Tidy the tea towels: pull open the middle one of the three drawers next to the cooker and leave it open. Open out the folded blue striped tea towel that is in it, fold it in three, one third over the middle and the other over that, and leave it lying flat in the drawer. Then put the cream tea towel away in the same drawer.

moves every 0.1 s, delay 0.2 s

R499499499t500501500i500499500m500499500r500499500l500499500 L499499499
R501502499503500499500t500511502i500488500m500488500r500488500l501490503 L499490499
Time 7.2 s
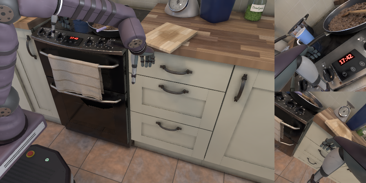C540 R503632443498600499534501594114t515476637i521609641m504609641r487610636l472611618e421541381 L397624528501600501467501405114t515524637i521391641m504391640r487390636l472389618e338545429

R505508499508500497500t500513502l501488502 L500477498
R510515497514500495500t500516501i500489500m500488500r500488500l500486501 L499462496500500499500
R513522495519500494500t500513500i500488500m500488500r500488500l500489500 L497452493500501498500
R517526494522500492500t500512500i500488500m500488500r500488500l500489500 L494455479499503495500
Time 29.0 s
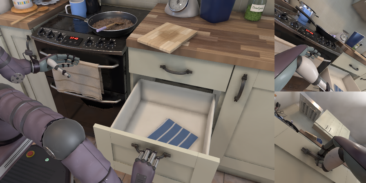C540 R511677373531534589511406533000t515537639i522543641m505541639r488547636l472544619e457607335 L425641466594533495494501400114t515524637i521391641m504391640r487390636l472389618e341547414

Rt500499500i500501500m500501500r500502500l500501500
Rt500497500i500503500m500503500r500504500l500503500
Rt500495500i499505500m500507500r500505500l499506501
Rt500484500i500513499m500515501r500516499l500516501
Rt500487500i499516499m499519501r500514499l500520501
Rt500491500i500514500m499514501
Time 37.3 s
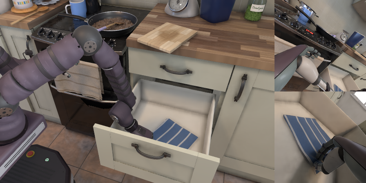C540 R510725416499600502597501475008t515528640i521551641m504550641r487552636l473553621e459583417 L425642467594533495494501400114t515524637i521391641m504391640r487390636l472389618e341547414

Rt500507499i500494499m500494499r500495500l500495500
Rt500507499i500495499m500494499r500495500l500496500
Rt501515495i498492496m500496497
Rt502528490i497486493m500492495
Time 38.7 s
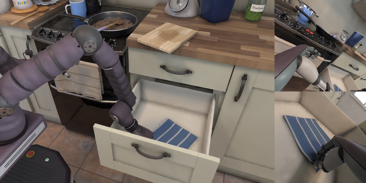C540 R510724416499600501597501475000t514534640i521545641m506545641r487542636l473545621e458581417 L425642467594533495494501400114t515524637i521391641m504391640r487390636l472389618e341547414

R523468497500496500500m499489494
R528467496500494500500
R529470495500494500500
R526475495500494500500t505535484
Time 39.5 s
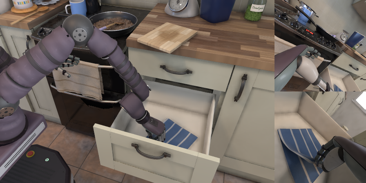C540 R524708414499600501598501482000t514535640i521545641m503544641r487542636l473545621e453573416 L425642467594533495494501400114t515524637i521391641m504391640r487390636l472389618e341547414

hold
hold
hold
hold
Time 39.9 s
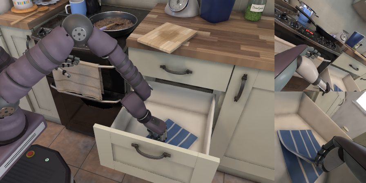C540 R524707414499600501599501483000t514535640i521545642m503544641r487542636l473545621e453573416 L425642467594533495494501400114t515524637i521391641m504391640r487390636l472389618e341547414

R512500496500499500500e505507499
R526501494500498500500e512512491
R541503490500496500500e523517468
R549505489501495500500e529521447
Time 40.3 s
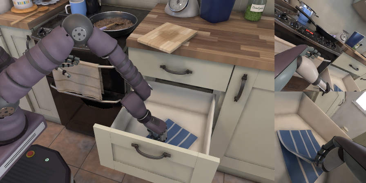C540 R526707414499600501599501483000t514535640i521545642m503544641r487542636l473545621e454574415 L425642467594533495494501400114t515524637i521391641m504391640r487390636l472389618e341547414

R551508488501494500500
R549510489501495499500
R542514489501495499500
R536517489501496499500
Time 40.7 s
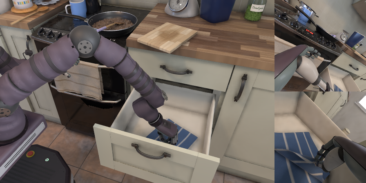C540 R540710411499600500599502488000t514535640i521545642m503544641r487542636l473545621e463582399 L425642467594533495494501400114t515524637i521391641m504391640r487390636l472389618e341547414

R531521490501496499500
R528523492501496499500
R525524493501496499500
R522522493
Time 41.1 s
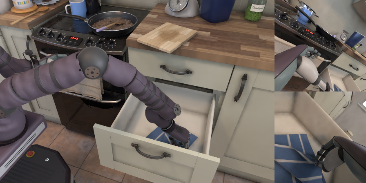C540 R552716408499600500600501493000t514535640i521545642m503544641r487542636l473545621e469593388 L425642467594533495494501400114t515524637i521391641m504391640r487390636l472389618e341547414

R516515494501498499500
hold
hold
R500499499500500500500
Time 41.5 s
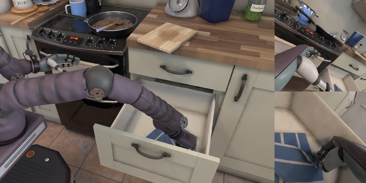C540 R558723406499600501600501496000t514535640i521545642m503544641r487542636l473545621e472602382 L425642467594533495494501400114t515524637i521391641m504391640r487390636l472389618e341547414

hold
R499499500
hold
Rt505534485
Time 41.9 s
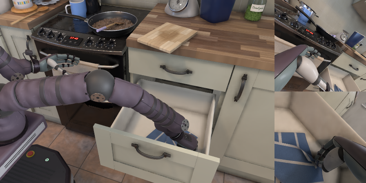C540 R559723406499600501600501496000t514535640i521545642m503544641r487542636l473545621e472603382 L425642467594533495494501400114t515524637i521391641m504391640r487390636l472389618e341547414

Rt503523491i498488493m501497497r500505501l499505500
Rt502501497i500506498m501510499r500513500l500513500
Rt501486500i500514498m501512499r500516500l500517500
Rt501482501i500518499m501518500r501511499l500517500
Rt500484502r500510500l500510500
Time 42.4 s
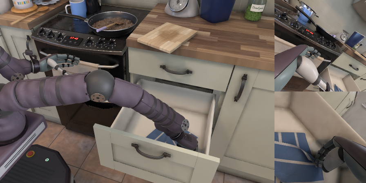C540 R559723406499600501600501496004t515533638i521552640m504553639r487555636l472558621e472603382 L425642467594533495494501400114t515524637i521391641m504391640r487390636l472389618e341547414

Rt500495501i500506501m500506501r500507500
Rt500499500i500500501
R499496500i500499500
R497486501t500501500
